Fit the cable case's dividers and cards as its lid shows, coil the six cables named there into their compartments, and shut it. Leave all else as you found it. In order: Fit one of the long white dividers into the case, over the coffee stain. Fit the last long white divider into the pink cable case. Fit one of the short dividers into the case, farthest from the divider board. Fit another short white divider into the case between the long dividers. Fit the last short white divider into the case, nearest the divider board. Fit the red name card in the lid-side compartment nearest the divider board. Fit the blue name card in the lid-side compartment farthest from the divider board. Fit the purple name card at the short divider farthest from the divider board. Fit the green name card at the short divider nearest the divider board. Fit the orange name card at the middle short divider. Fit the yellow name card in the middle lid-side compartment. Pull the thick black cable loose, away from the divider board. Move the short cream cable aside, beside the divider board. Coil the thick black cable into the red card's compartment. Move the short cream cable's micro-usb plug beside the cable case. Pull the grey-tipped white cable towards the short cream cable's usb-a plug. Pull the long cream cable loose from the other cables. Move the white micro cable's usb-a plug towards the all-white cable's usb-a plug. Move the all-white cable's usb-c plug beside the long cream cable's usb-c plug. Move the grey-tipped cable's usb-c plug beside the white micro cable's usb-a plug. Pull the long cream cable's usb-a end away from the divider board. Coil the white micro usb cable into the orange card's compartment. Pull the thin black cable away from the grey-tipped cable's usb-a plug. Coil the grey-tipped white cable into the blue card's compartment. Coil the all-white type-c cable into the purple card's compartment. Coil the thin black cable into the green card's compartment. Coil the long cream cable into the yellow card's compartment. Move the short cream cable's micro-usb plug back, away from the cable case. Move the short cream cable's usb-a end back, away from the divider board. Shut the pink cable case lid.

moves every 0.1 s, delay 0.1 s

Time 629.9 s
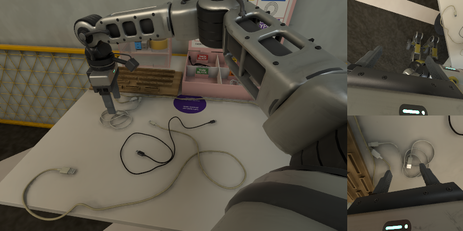C542 R452581353500600500506500400070e521516335 L404488212500600500577500564110e434468156 E460542

R507517496
R506519497
R501515499
R500509500
R500504500500500500460
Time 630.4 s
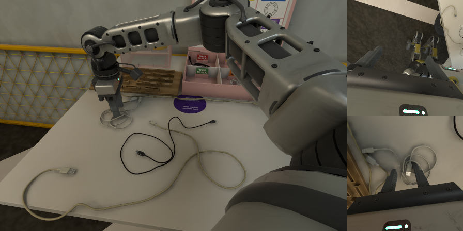C542 R454588352500600500506500400042e523518336 L404488212500600500577500564110e434468156 E460542

R500501500500500500460
R500501499500500500492
R500501499500500500493
R500501500500500500493
R500501500500500500493
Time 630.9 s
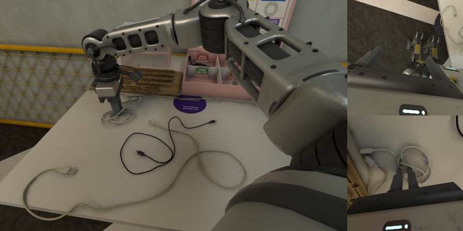C542 R454588352500600500506500400014e523519336 L404488212500600500577500564110e434468156 E460542

R500499500
R500489500
R500477500500499500500
R501470501500497500500
R504468502500492500500
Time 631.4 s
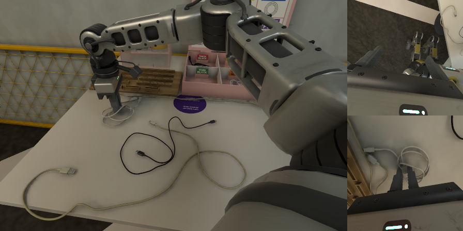C542 R454584352500600500506500400013e523517336 L404488212500600500577500564110e434468156 E460542

R509463503500481500500
R515458504500470500500
R523456507502463498500
R529458509505461497500
R534462511509463496500
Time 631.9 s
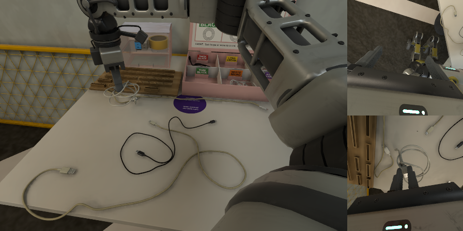C542 R460564354500600501545501411013e530509336 L404488212500600500577500564110e434468156 E460542

R536467511512468495500
R531475509511476495500
R522483507508484496500
R511491504504491498500
hold
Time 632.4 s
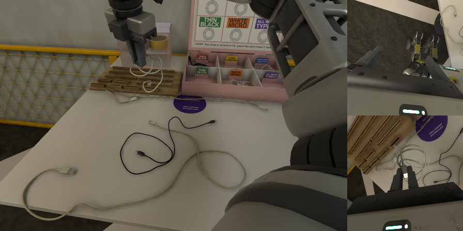C542 R476548359503598519583508445013e545503334 L404488212500600500577500564110e434468156 E460542

hold
hold
hold
hold
R499501500
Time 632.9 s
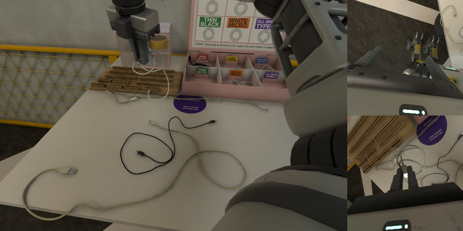C542 R477547359503598520585508448013e546503334 L404488212500600500577500564110e434468156 E460542

hold
hold
hold
hold
hold
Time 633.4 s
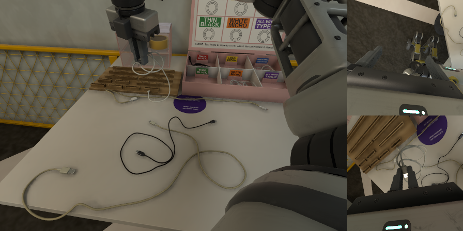C542 R477547359503598520585508448013e546503334 L404488212500600500577500564110e434468155 E460542

hold
hold
hold
hold
hold
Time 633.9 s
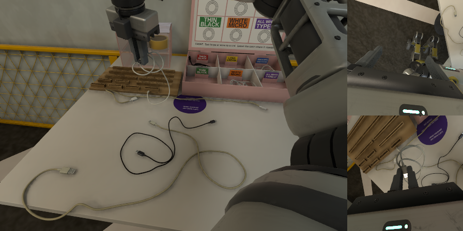C542 R477547359503598520585508448013e546503334 L404488212500600500577500564110e434468155 E460542

hold
hold
hold
hold
hold
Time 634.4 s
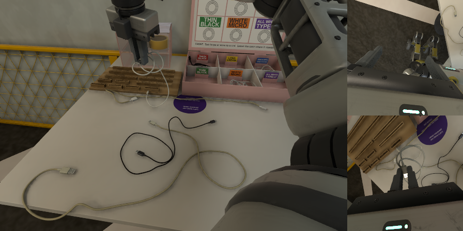C542 R477547359503598520585508448013e546503334 L404488212500600500577500564110e434468155 E460542

hold
hold
hold
hold
hold
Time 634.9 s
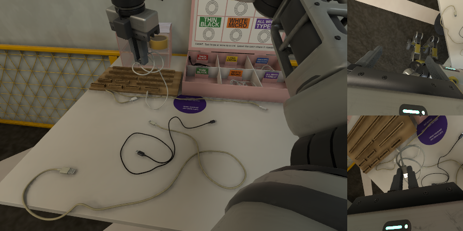C542 R477547359503598520585508448013e546503334 L404488212500600500577500564110e434468156 E460542

hold
hold
hold
hold
hold
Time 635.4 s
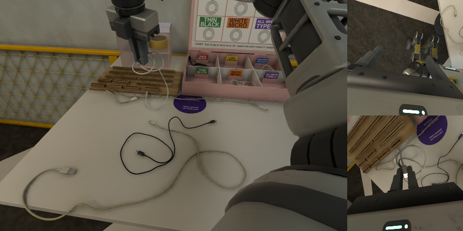C542 R477547359503598520585508448013e546503334 L404488212500600500577500564110e434468156 E460542

hold
hold
hold
hold
hold
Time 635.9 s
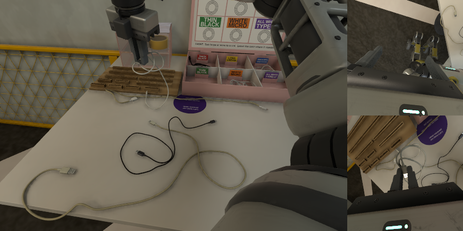C542 R477547359503598520585508448013e546503334 L404488212500600500577500564110e434468156 E460542

hold
hold
hold
hold
hold
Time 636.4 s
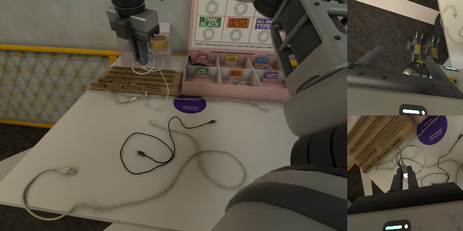C542 R477547359503598520585508448013e546503334 L404488212500600500577500564110e434468156 E460542

hold
hold
hold
hold
hold
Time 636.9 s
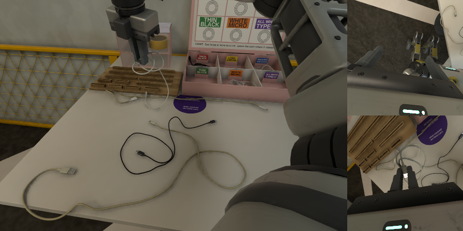C542 R477547359503598520585508448013e546503334 L404488212500600500577500564110e434468156 E460542

R503485502502498499500
R506469505504497498500
R508454506506495498500e500481492
R510448507507494497500e500477489
R514445508509494496500e503476487
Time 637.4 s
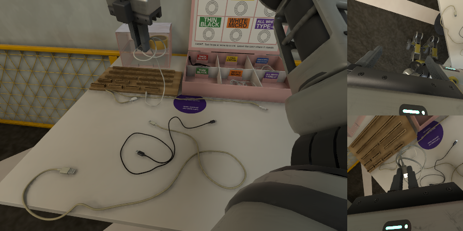C542 R479536361504597525587509452013e546499332 L404488212500600500577500564110e434468155 E460542

R520447508511493495500e508472483
R532453508514492494500e523472480
R545460507516492493500e536483482
R556471506518492492500e547499487
R561479506519493491500
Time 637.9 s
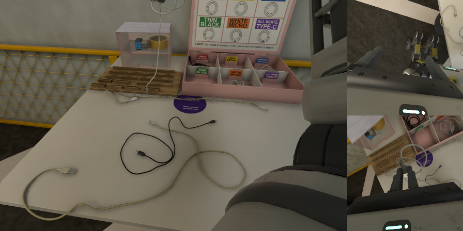C542 R493510365508588547594509467013e555486324 L404488212500600500577500564110e434468156 E460542

R563483505520493490500
R562484504519493490500
R562486504517494491500
R561489505514495493500e539549495
R558493505510496495500e530552497
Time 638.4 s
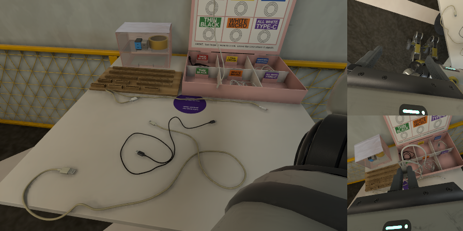C542 R526500367512565575598502482013e582499318 L404488212500600500577500564110e434468155 E460542

R556498506506498497500e524549495
R555501506e519541492
R555503507
R555504507
R554504506e513529486 Le499500500
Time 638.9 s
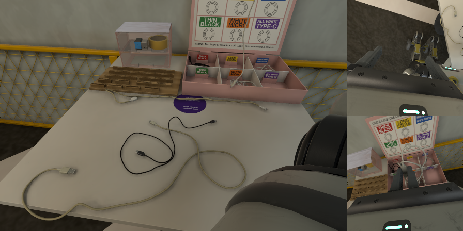C542 R556499370512557582599499486013e595523315 L404488211500600500577500564110e434468156 E460542

R553504506e513523485
R551503506501501499500
R542502505
R531502504
R523501503500500500500
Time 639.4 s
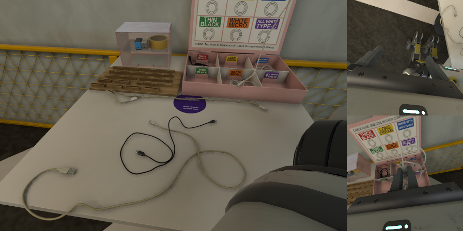C542 R583501373512556582599499486013e600535308 L404488212500600500577500564110e434468155 E460542

R519500503
R511500501
R504500500
hold
hold
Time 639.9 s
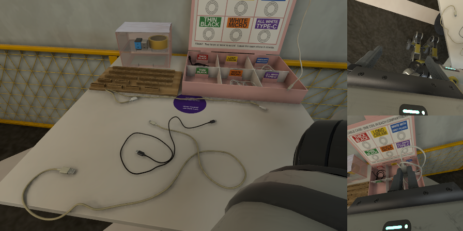C542 R591501374512556582599499486013e601537306 L404488212500600500577500564110e434468155 E460542

hold
hold
hold
hold
hold
hold
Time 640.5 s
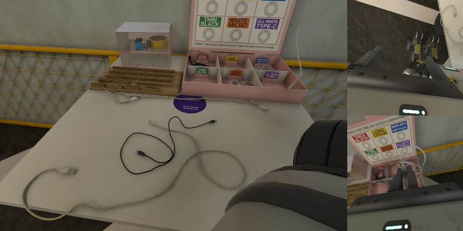C542 R591501374512556582599499486013e601537306 L404488212500600500577500564110e434468155 E460542

hold
Re503498496
Re506496492
hold
Re505495493
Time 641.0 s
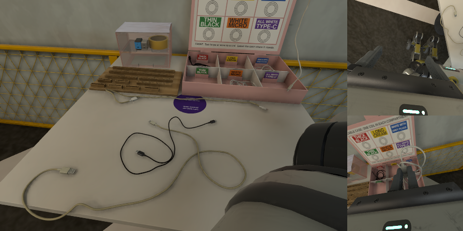C542 R591501374513556582599499486013e602536305 L404488212500600500577500564110e434468155 E460542

Re506494491
Re508493488
Re507494489
Re507494489
Re506493490
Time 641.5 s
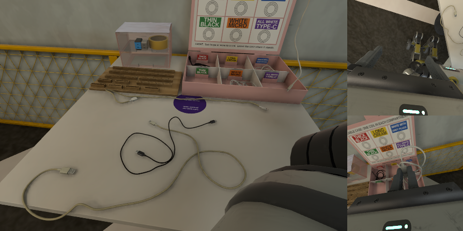C542 R591501374513556582599499485013e605533300 L404488211500600500577500564110e434468155 E460542

Re506492489
Re506490487 Le500499499
Re507488485 Le500500501
Re506487484
Re506486483
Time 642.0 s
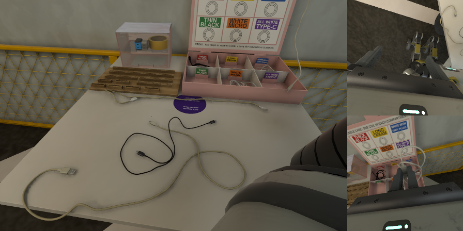C542 R591501374513556582599499485013e609528293 L404488212500600500577500564110e434468155 E460542

Re506485481
Re505482480
Re504481479
Re502477479
R500498501499499500500e500477483
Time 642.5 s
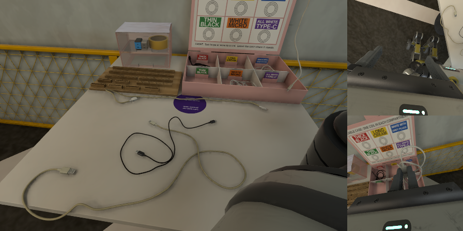C542 R591501374513556582599499485013e611519284 L404488211500600500577500564110e434468155 E460542

R500489504494500501500e494476504
R500481508488500502500e487474525
R499481512485500502500
R499484513485500502500
R497496514490500501500
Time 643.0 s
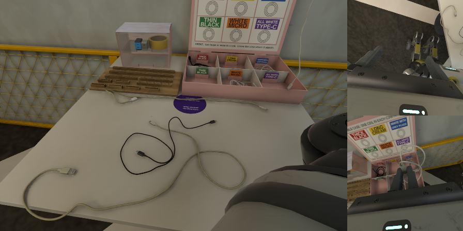C542 R591495377511568573599499486013e607506288 L404489212500600500577500564110e434468155 E460542

R496510514
R498519511500500500500
R499521506
R499520502
R499519501
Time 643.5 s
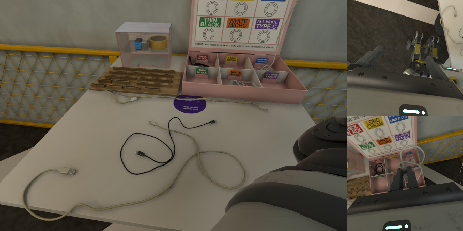C542 R590500383510574566599499486013e604504294 L404488211500600500577500564110e434468155 E460542

R499513501
hold
hold
hold
hold
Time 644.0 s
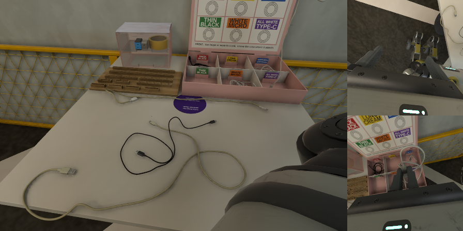C542 R590505383510574566599499486013e605508293 L404489212500600500577500564110e434468155 E460542

hold
hold
R501499500
hold
hold
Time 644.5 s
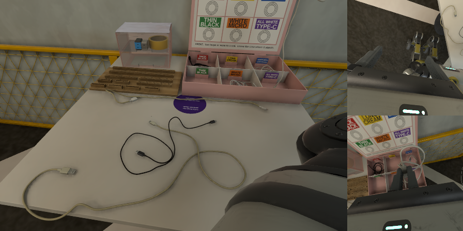C542 R590505383510574566599499486013e605507293 L404489212500600500577500564110e434468155 E460542

hold
hold
hold
hold
hold
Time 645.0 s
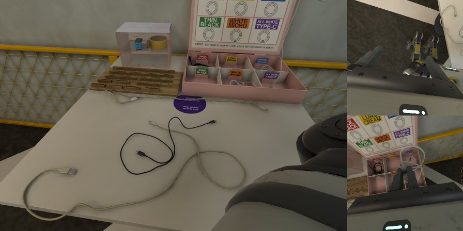C542 R590505383510574566599499486013e605507293 L404489212500600500577500564110e434468155 E460542

hold
hold
hold
hold
hold
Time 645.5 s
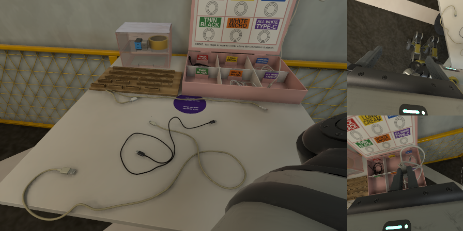C542 R590505383510574566599499486013e605507293 L404489212500600500577500564110e434468155 E460542

hold
hold
hold
hold
hold
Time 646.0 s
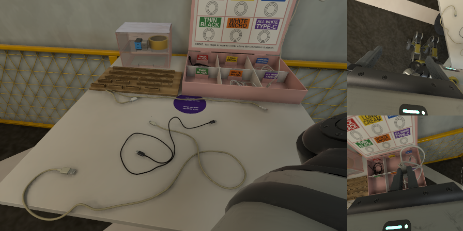C542 R590505383510574566599499486013e605507293 L404489212500600500577500564110e434468155 E460542

hold
hold
hold
hold
hold
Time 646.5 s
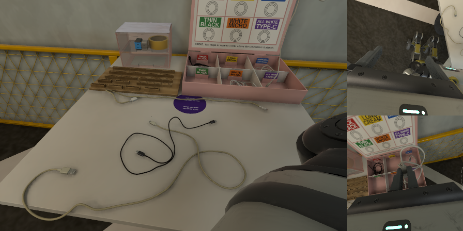C542 R590505383510574566599499486013e605507293 L404489212500600500577500564110e434468155 E460542

hold
hold
hold
hold
hold
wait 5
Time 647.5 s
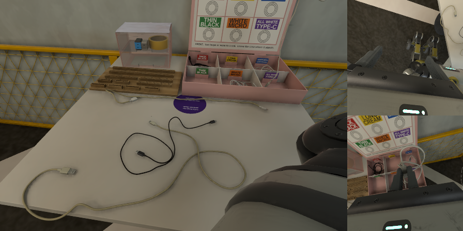C542 R590505383510574566599499486013e605507293 L404489212500600500577500564110e434468155 E460542

hold
hold
hold
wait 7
R501511493
R503522485499500500500
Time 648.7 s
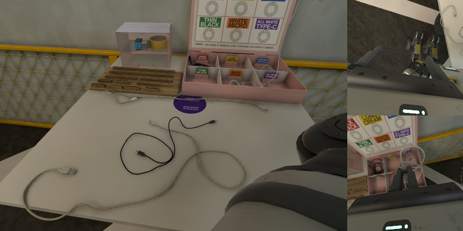C542 R590505383510574566599499486013e605507293 L404489212500600500577500564110e434468155 E460542

R506529482498500501500
R509531484496500501500
R513533488495500501500
R516533491494500501500e506510485
R518532497494500501500
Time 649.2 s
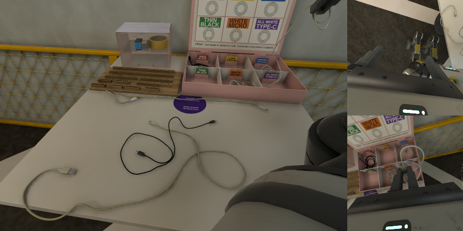C542 R595521375509578562599500486013e610513282 L404489212500600500577500564110e434468155 E460542

R517532503493500500500
R514532510493500500500
R509532514494500501500
R503532516494500501500
R496531517494500501500
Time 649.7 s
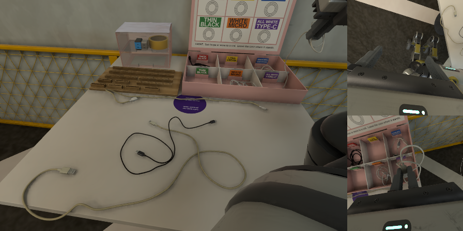C542 R602538379508585553599500486013e611515282 L404488212500600500577500564110e434468155 E460542

R490531515494500501500
R486531511494500501500
R482530506493500501500
R480530502493500500500
R481527499494500500500e497507509
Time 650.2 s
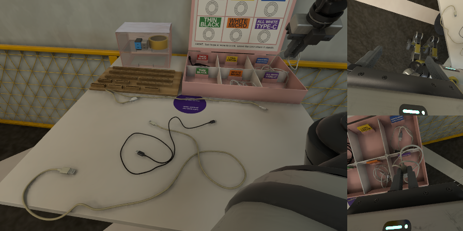C542 R595555385506591542599500486013e608517292 L404488212500600500577500564110e434468155 E460542

R484521497495500501500
R490512498
hold
hold
hold
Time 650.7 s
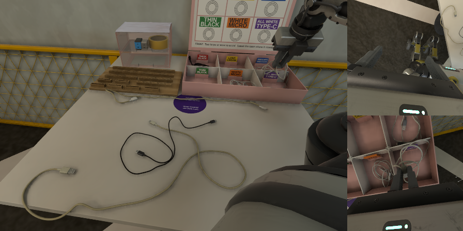C542 R590562384505593537599500486013e607519295 L404488212500600500577500564110e434468156 E460542

hold
hold
hold
hold
hold
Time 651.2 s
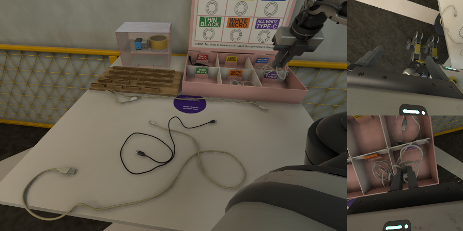C542 R590562384505593537599500486013e607519295 L404488212500600500577500564110e434468155 E460542

hold
hold
hold
hold
hold
